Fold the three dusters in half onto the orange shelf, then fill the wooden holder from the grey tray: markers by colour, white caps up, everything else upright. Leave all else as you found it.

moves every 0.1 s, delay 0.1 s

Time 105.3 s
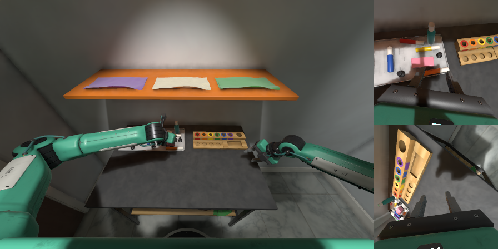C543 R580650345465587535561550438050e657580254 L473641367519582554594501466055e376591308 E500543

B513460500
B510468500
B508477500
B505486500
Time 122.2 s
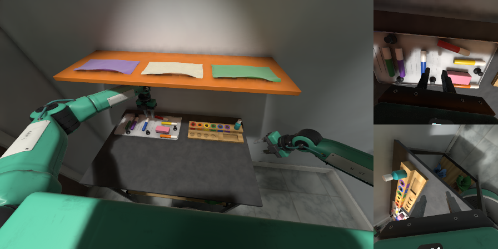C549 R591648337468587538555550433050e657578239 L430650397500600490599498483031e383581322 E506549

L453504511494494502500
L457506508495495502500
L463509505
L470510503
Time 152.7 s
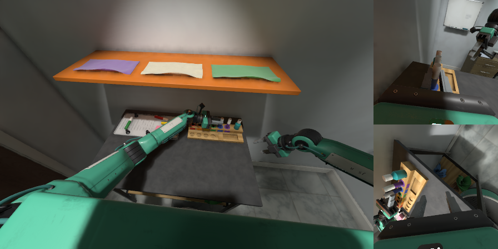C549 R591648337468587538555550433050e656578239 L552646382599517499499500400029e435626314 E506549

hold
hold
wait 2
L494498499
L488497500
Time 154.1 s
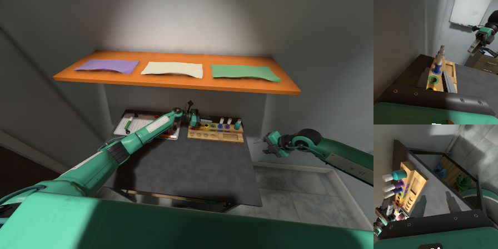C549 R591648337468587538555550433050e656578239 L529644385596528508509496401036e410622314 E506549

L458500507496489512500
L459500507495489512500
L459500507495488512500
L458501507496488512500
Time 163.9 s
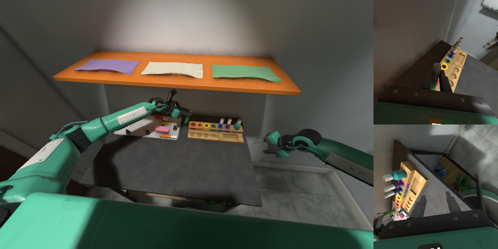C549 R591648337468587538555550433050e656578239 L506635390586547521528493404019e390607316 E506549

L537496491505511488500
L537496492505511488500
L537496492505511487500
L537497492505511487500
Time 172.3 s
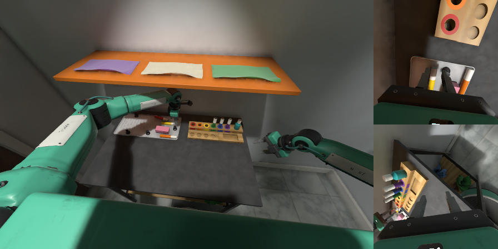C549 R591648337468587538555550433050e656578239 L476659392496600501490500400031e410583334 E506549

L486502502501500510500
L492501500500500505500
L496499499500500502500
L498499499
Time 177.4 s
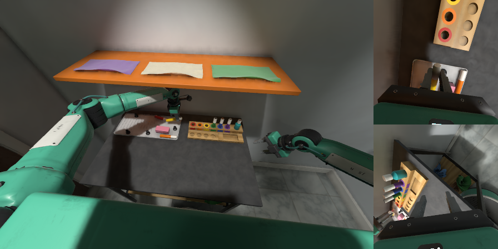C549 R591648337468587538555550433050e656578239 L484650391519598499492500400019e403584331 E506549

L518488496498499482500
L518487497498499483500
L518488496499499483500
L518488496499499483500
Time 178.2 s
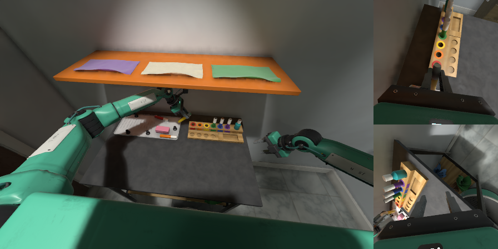C549 R591648337468587538555550433050e656578239 L500641389563578497495500400019e398595326 E506549

L521491495499499483500
L521491496499499483500
L521491496500499483500
L520492495500499483500
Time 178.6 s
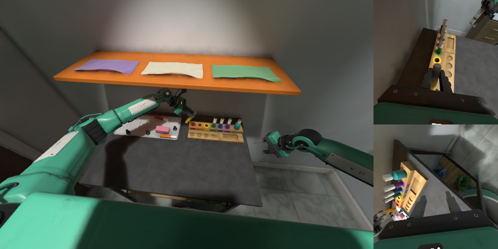C549 R591648337468587538555550433050e656578239 L509637387580560497496500400019e400603322 E506549

L520493495500499482500
L520494496499499482500
L520494497499499483500
L520494496500499483500
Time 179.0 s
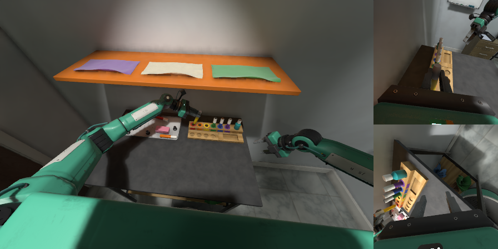C549 R591648337468587538555550433050e656578239 L518635386592539497497500400019e405614318 E506549

L519495496500498484500
L517498497499499487500
L514501498499499491500
L511506498
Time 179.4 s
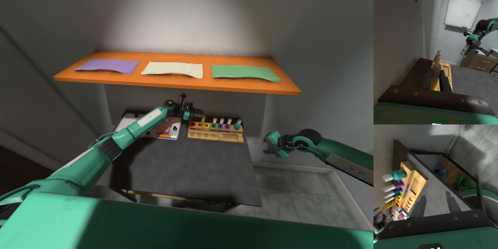C549 R591648337468587538555550433050e656578239 L526633385598519499499499400019e413622314 E506549

L509508498
L507507499
L505505499
L502502499501500500500
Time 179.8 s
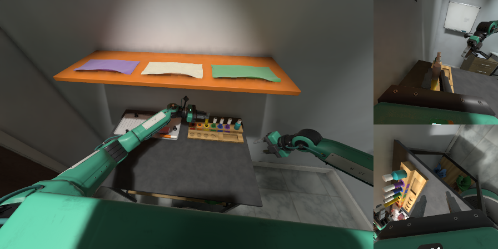C549 R591648337468587538555550433050e656578239 L530637385598517499499499400019e416624314 E506549

hold
hold
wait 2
L499500499
L499503498
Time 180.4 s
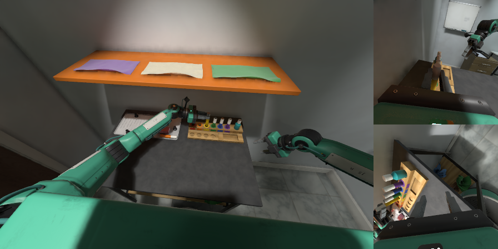C549 R591648337468587538555550433050e656578239 L530637385598517499499500400019e416624314 E506549

L499504498
L499504498
L499504499
L499505499
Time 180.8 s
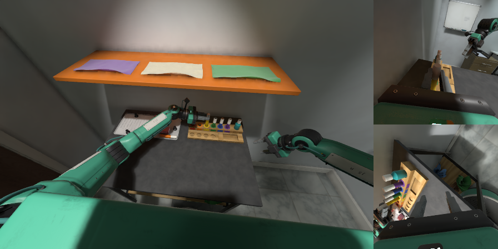C549 R591648337468587538555550433050e656578239 L530640385598517499499500400019e417625313 E506549

L499505499
L499505499
L499504499
L499504499
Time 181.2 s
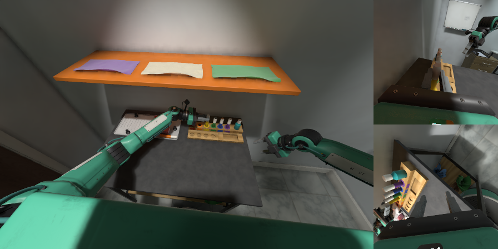C549 R591648337468587538555550433050e656578239 L530642385598517499499500400019e418626312 E506549

L499504499
L499504499
L499504499
L499505499
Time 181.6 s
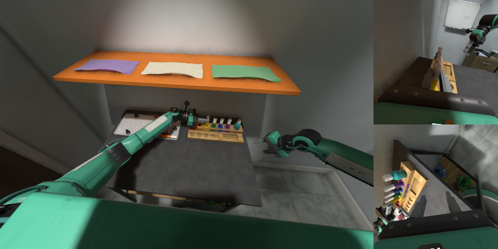C549 R591648337468587538555550433050e656578239 L530644385598517499499500400019e418626312 E506549

L499505499
L499505499
L499505499
L499507498
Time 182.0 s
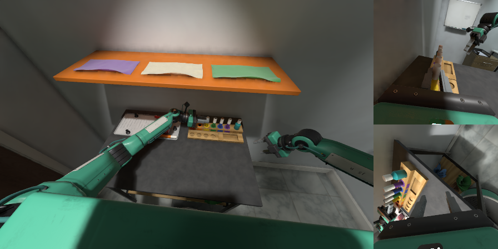C549 R591648337468587538555550433050e656578239 L530646385599517499499500400019e419627312 E506549

L499499499
hold
hold
hold
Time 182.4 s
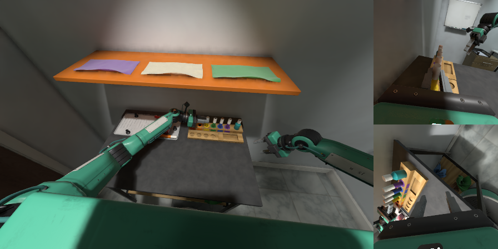C549 R591648337468587538555550433050e656578239 L530646385598517499499500400019e419627311 E506549

hold
hold
L499499499500500500514
hold
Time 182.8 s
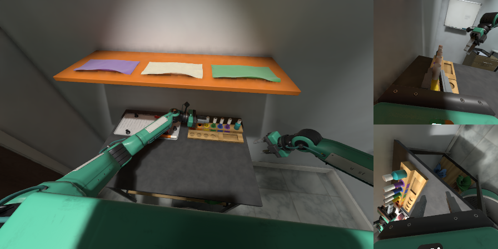C549 R591648337468587538555550433050e656578239 L530646385598517499499500400029e419627311 E506549

hold
hold
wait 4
L494498499
L488497499
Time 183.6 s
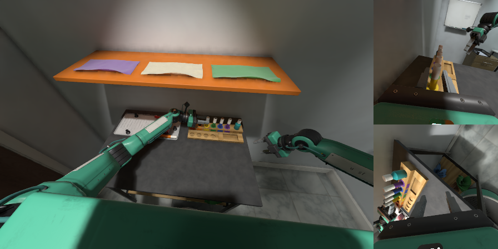C549 R591648337468587538555550433050e656578239 L530646385598517499499500400033e418627311 E506549

L480496499
L476495500
L474495499499499501500
L475496499499498502506
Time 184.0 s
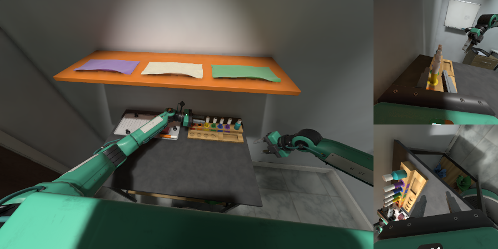C549 R591648337468587538555550433050e656578239 L521644385598518500500500400033e411627310 E506549

L476499500498494506500
L477500501497489509506
L478501500496487510500
L479502499496487510506
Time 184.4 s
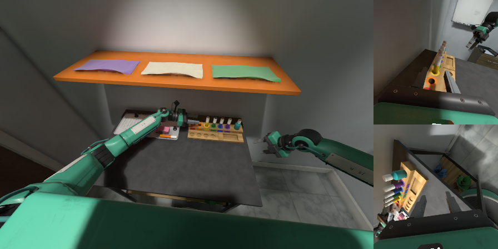C549 R591648337468587538555550433050e656578239 L512645385595529512513496401044e398623308 E506549

L479502500496487511500
L479502500496487511506
L478502499496487511500
L478503498496487511506
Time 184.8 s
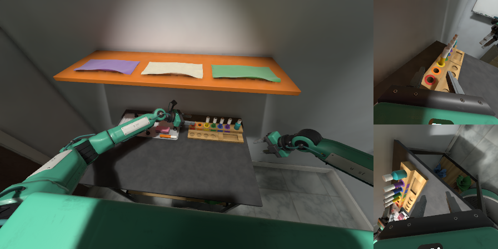C549 R591648337468587538555550433050e656578239 L503646385586544527532494406056e386612310 E506549

L478502498496486511500
L479503498496486511506
L479503499496487511500
L478503499495487511505
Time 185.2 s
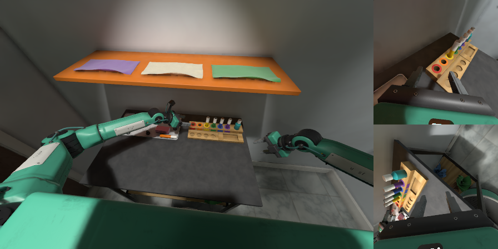C549 R591648337468587538555550433050e656578239 L495648385571559539551496414068e379603311 E506549

L477502499496486511500
L477502498496486510505
L477503497495486509500e497498499
L476503497493486507505
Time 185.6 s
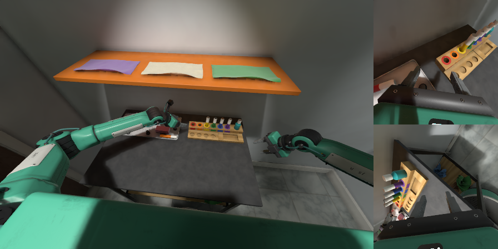C549 R591648337468587538555550433050e656578239 L485649384553570547567499426078e377603309 E506549

L476503497492485506500
L476504497491485505505
L477505497491486505500
L477506497491486505504
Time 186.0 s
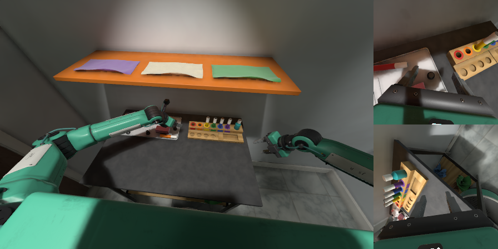C549 R591648337468587538555550433050e656578239 L476651383537580547581496442088e376602308 E506549

L477506496492485505500
L477505496492485505505
L477505496491486505500
L477505496491486505504
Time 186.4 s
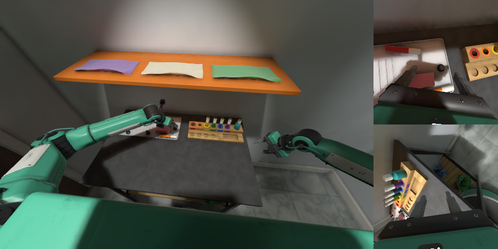C549 R591648337468587538555550433050e656578239 L466653382522587543592496461097e375602308 E506549

L477506495491485505500
L478506495492486505503
L482504496493488504500
L487503497495491503500
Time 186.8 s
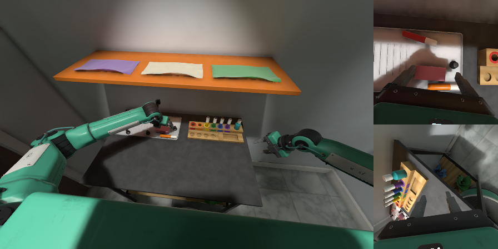C549 R591648337468587538555550433050e657578239 L458656380508593536598499480104e376601309 E506549

L493501498
L497500498499499501500
hold
hold
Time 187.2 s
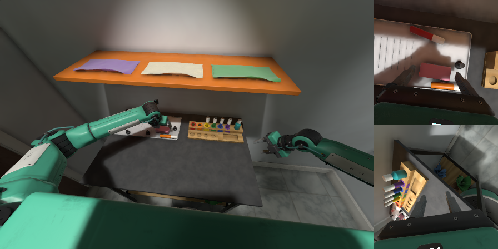C549 R591648337468587538555550433050e657578239 L456657380505594533599500484104e376601309 E506549

L500501500
L500504500
L500508499
L500510498500500500503e502502500
L501511498e503502501
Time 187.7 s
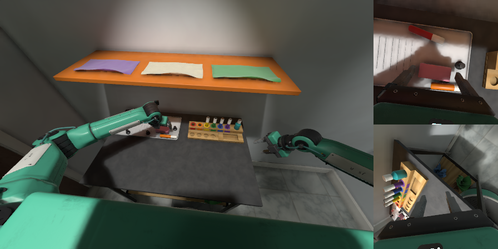C549 R591648337468587538555550433050e656578239 L456659380505594533599500484104e376602309 E506549

L501511499501499500496
L501509499
L500506499500500499500
hold
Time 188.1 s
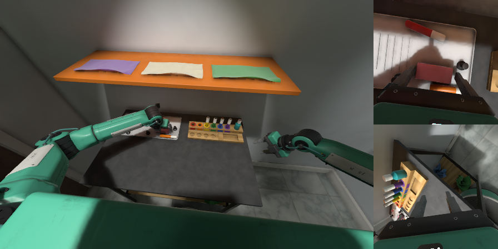C549 R591648337468587538555550433050e656578239 L457663380505594534599500484103e377604308 E506549

L499501499500500500500
hold
hold
hold
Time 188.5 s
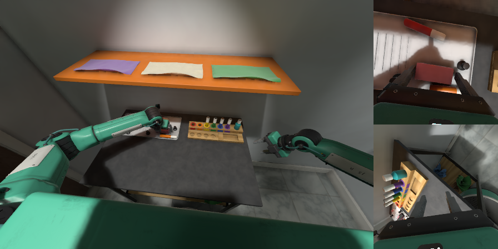C549 R591648337468587538555550433050e656578239 L457664380505594534599500484103e377604308 E506549

hold
L499499500500500500494
hold
L499499499500500500494
hold
L500499499500500500494
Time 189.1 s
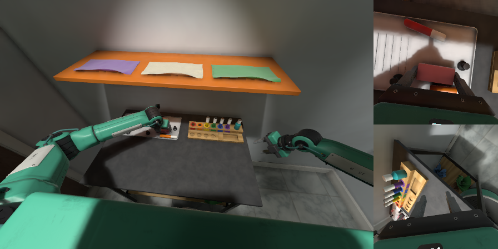C549 R591648337468587538555550433050e656578239 L457664380505594534599500484091e377604308 E506549

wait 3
L499499499500500500494
hold
hold
L499494499
L499488499
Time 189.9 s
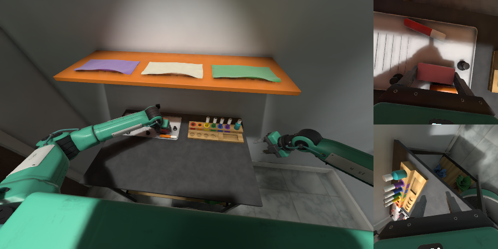C549 R591648337468587538555550433050e656578239 L457664380505594533599500484089e377604309 E506549

L499481500
L502478499
L513480498
L526485496
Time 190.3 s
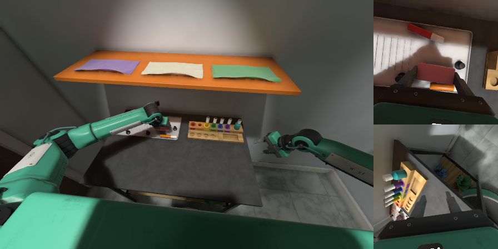C549 R591648337468587538555550433050e657578239 L457657380505594534599500484089e378601310 E506549

L539491494
L547495493500499500500
L549498492
L549498491
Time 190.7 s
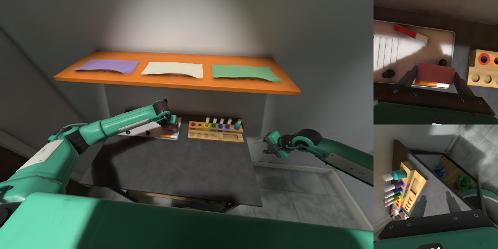C549 R591648337468587538555550433050e656578239 L474654378505594533599500485089e391604317 E506549

L548499491
L549499491501499499500
L549499492
L550499492e545502513
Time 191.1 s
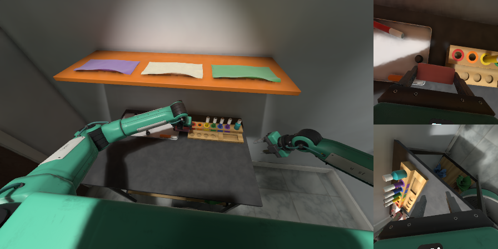C549 R591648337468587538555550433050e656578239 L495654374505594534599500486089e407608323 E506549

L549499494500499500500
L548499494
L549499494
L549500492
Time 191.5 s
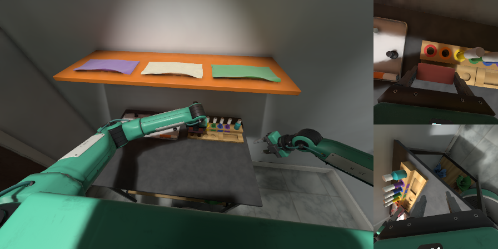C549 R591648337468587538555550433050e656578239 L515653372504594534599500487089e426608327 E506549

L549499491
L548498491500499500500
L548498492
L549499492
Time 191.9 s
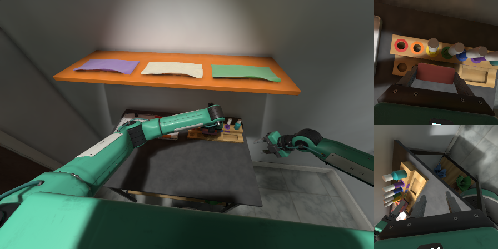C549 R591648337468587538555550433050e656578239 L536654369504594533599500488089e446607327 E506549

L549499492501500499500
L548500492501499499500
L544502493
L538504495e542484491
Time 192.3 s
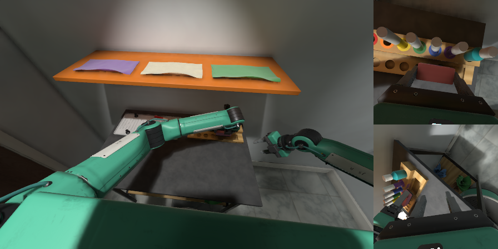C549 R591648337468587538555550433050e656578239 L556654367504594534599500489089e467604323 E506549

L523507497e527487495
L508508499
L499509499
L498506500
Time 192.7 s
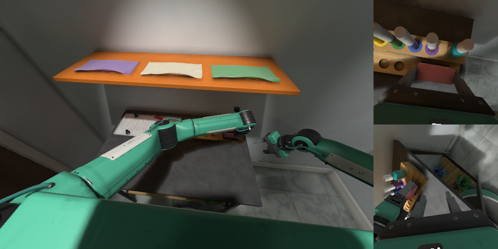C549 R591648337468587538555550433050e656578239 L565658366504594534599500489089e473601322 E506549

hold
hold
L499499499
hold
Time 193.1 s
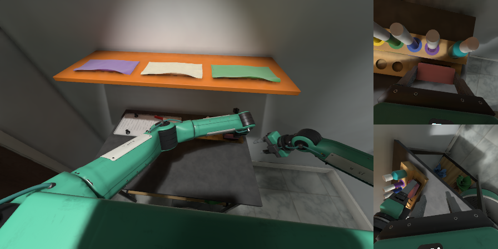C549 R591648337468587538555550433050e656578239 L565659366504594534599500489089e473601321 E506549

hold
L499500500
L499502500
L499503500
L499503500
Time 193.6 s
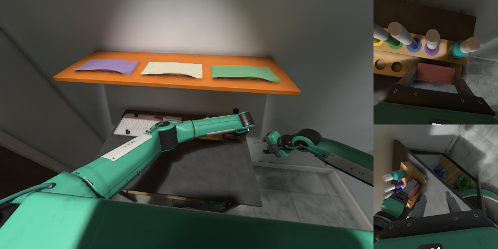C549 R591648337468587538555550433050e656578239 L565660366504594534599500489089e473602321 E506549

L499503500
L500503499
L500502499
L499502499
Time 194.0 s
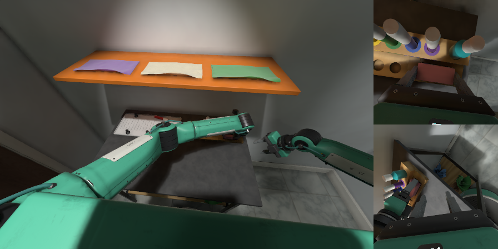C549 R591648337468587538555550433050e656578239 L565662366504594534599500489089e474602321 E506549

L499503499
L499504499
L499503499
L499504499
